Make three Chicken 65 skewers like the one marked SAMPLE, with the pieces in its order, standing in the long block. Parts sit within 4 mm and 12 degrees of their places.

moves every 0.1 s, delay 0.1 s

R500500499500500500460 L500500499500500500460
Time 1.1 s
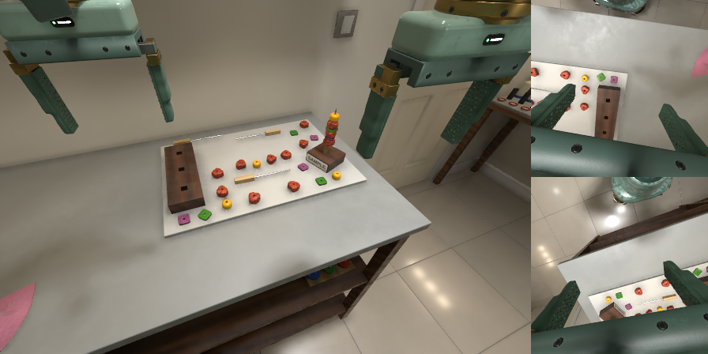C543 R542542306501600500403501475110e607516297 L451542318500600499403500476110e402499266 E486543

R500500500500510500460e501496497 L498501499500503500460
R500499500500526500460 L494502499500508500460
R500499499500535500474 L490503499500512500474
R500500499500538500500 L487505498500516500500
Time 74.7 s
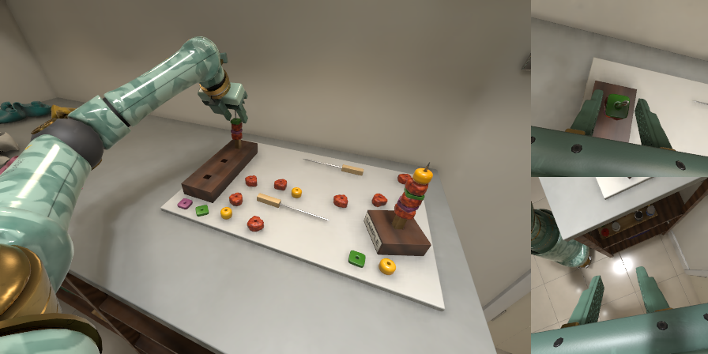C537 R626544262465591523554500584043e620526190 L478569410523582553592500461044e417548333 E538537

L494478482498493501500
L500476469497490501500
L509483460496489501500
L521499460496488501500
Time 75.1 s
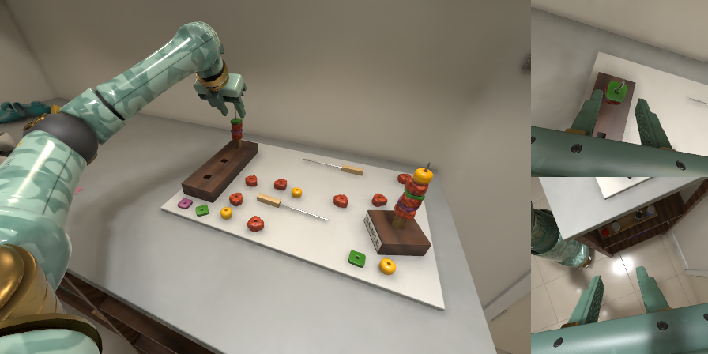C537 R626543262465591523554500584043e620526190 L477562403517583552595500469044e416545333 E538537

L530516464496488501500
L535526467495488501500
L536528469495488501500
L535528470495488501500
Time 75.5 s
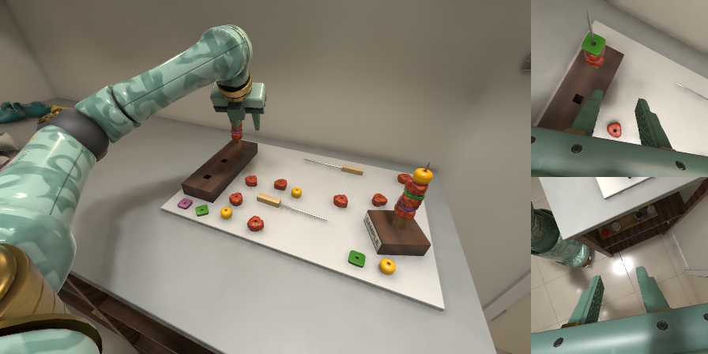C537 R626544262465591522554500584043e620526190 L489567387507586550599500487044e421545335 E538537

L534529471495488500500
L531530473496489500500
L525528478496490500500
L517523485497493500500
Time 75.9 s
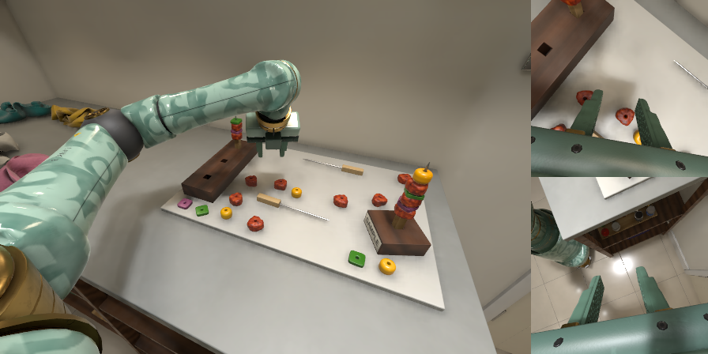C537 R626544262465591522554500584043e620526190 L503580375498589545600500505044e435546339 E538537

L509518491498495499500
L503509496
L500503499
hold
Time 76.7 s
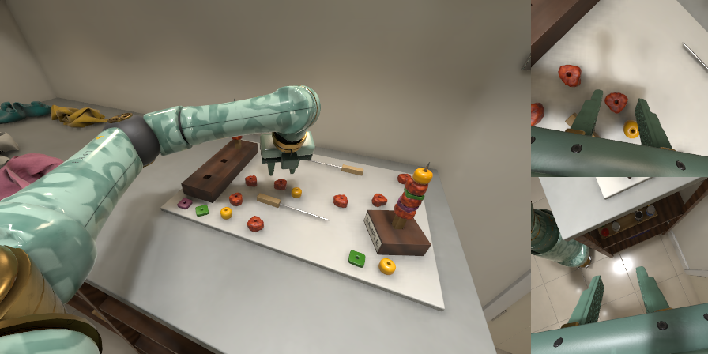C537 R626544262465591523554500584043e620526190 L508589370495591542599500513044e440549340 E538537

L500517500
L500516499
L500513499
L500508500500500500500
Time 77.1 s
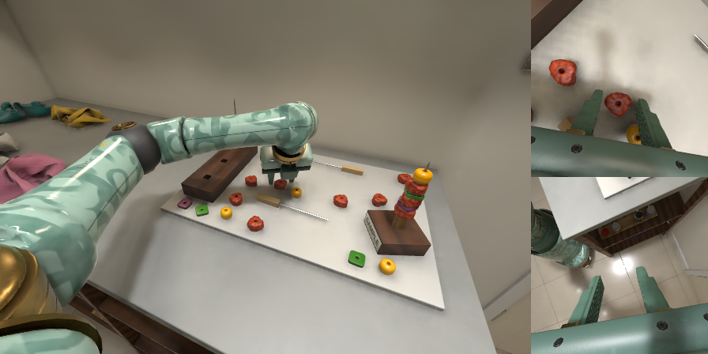C537 R626544262465591523554500584043e620526190 L508596370495591542599500513044e440553339 E538537

L499505500
hold
hold
L500499499500500500481
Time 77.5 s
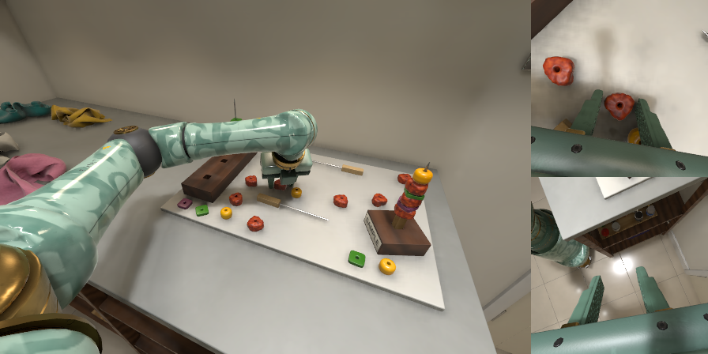C537 R626544262465591523554500584043e620526190 L508599370495591542599500513044e440554339 E538537

hold
hold
hold
L499498500
L498492502500501500493
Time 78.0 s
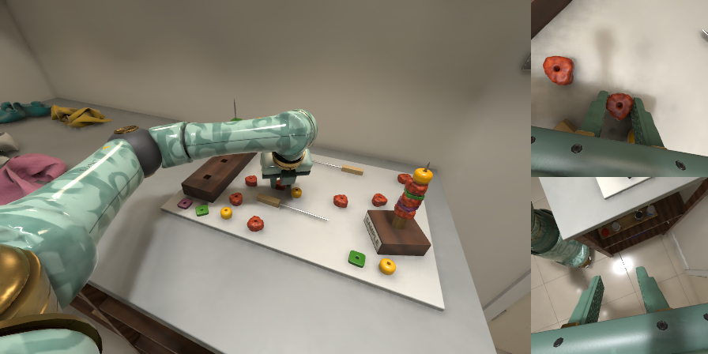C537 R626544262465591523554500584043e620526190 L508599370494591542599500513031e440554339 E538537

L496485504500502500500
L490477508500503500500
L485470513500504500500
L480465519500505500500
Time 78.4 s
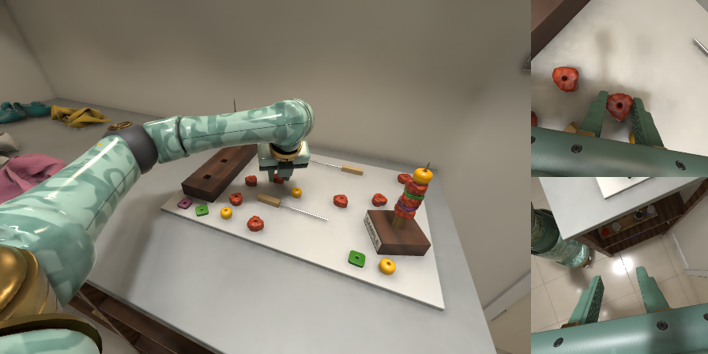C537 R626544262464591523554500584043e620526190 L506593372496591542599500510031e437552339 E538537

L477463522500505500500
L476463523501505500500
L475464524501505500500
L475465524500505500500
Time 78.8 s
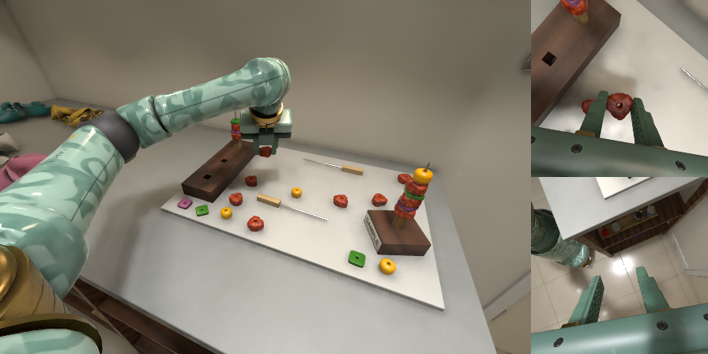C537 R626544262464591523554500584043e620526190 L497577382499591542600500502031e431546338 E538537

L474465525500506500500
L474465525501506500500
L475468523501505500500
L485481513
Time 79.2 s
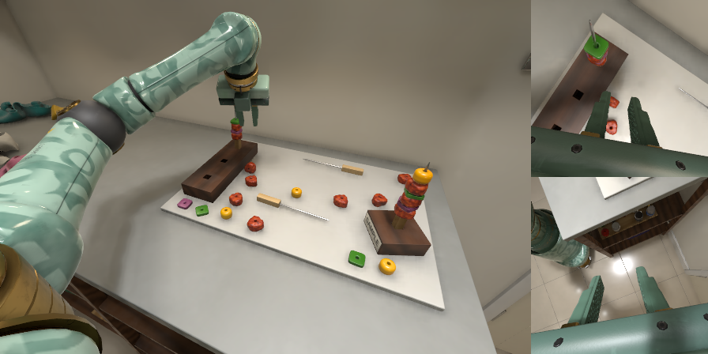C537 R626544262465591523554500584043e620526190 L486562393503591542600500493024e427542337 E538537

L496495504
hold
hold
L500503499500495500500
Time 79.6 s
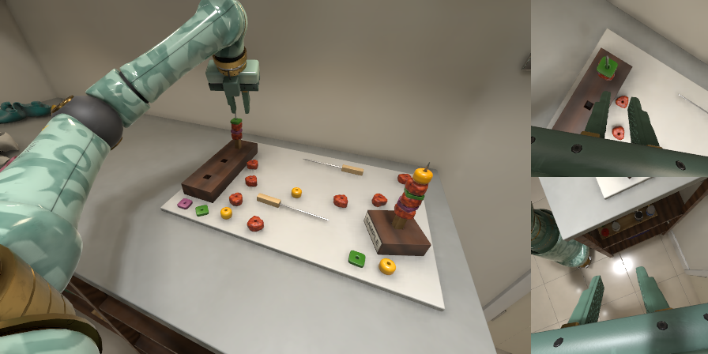C537 R626544262464591523554500584043e620526190 L482558397504591542600500491024e426540337 E538537

L501508499500490500500
L502512499500486500500
L502514499500482500520
L502514498500481500500
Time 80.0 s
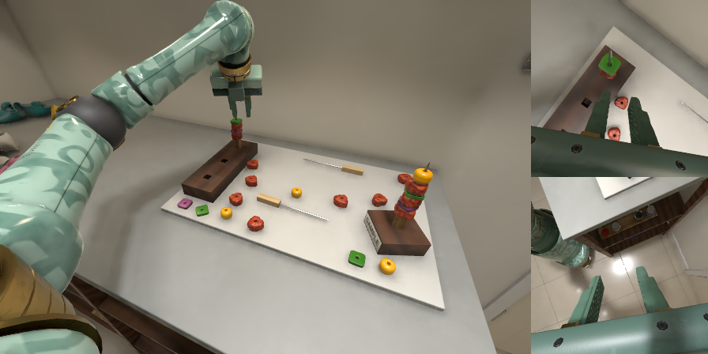C537 R626544262465591523554500584043e620526190 L483561396498591542600500505024e428540338 E538537

L503515498500481500500
L503515498500481500500
L503515498500482500500
L502515498500482500500
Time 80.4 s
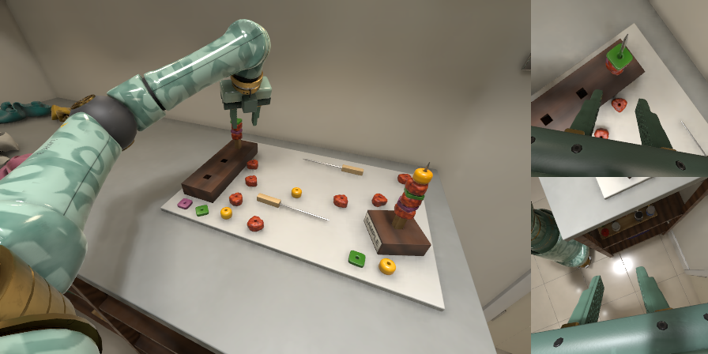C537 R626544262465591523554500584043e620526190 L484568396486591540594500533044e432540339 E538537

L502514498499481500500
L503514498499481500500
L503515499500481500500
L503515498500481500500
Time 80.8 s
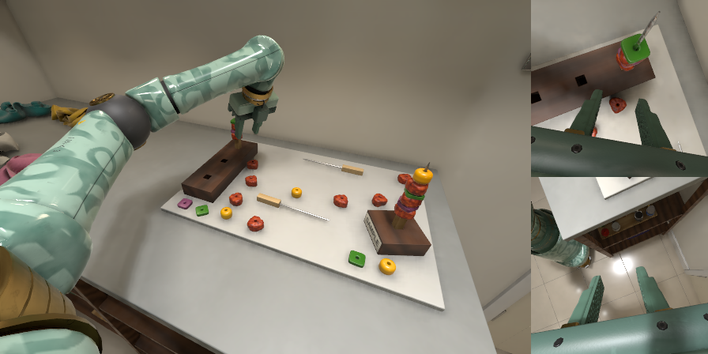C537 R626544262465591523554500584043e620526190 L485575395475591534581500559044e438540340 E538537

L503514498500482500500
L503514498500482499500
L503515498500482499500
L502514498500483500500
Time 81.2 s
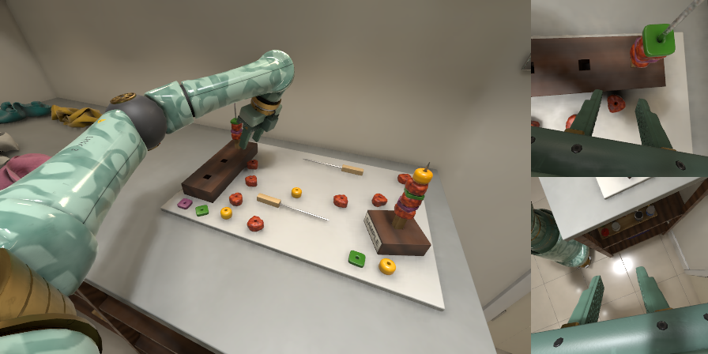C537 R626544262465591523554500584043e620526190 L486581395467591526561500579044e445541340 E538537

L502511498500485500500
L502508498500489500500
L501506499500493500500
L500502499500496500500
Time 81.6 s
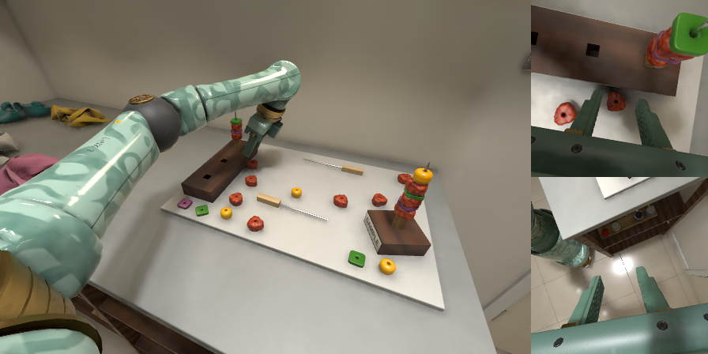C537 R626544262465591522554500584043e620526190 L488587394462591517541500591044e451541340 E538537

L500500499
hold
hold
L499505500
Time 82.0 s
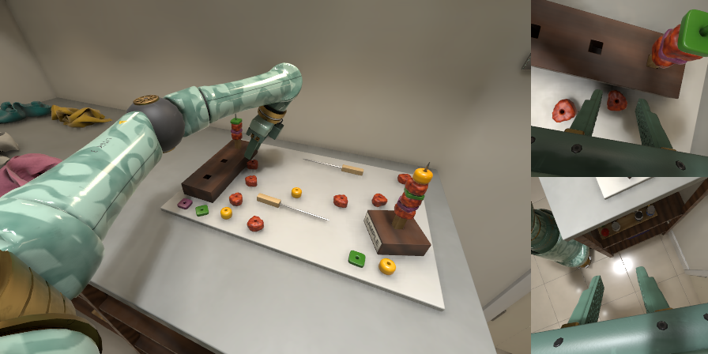C537 R626544262465591523554500584043e620526190 L488588394461591516538500592044e452541340 E538537

L499512500
L500516500
L500517500
L500516499
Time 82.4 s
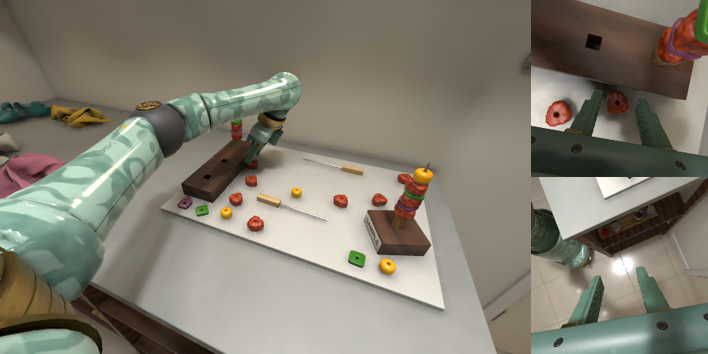C537 R626544262465591522554500584043e620526190 L488593394461591516538500592044e452544340 E538537

L499514499
L499508500
L500504500
hold
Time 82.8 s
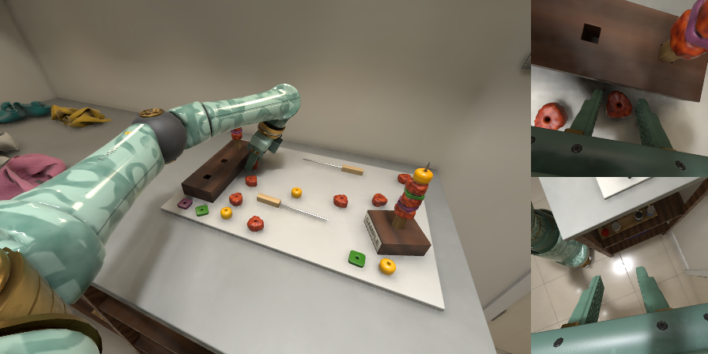C537 R626544262465591523554500584043e620526190 L488599394461591516538500592044e452547340 E538537

hold
L499499499500500500480
hold
hold
